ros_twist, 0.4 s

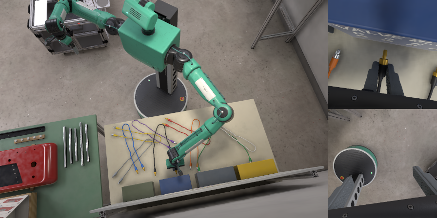R 347 -433 375, 0 0 -100, 0 -100 0, 110. L 605 533 66, 22 20 -95, 67 -74 0, 15. Base. Camera 729 568 1546, -28 -21 -94, -53 84 -3

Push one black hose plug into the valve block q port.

right_twist: {linear: {x: 0.000, y: 0.000, z: 0.000}, angular: {x: 0.00, y: 0.00, z: 0.00}}
right_gripper: {position: 0.110}
left_twist: {linear: {x: 0.019, y: 0.016, z: 0.003}, angular: {x: -0.04, y: 0.02, z: 0.00}}
left_gripper: {position: 0.000}
cmd_vel: {linear: {x: 0.000, y: 0.000}, angular: {z: 0.000}}
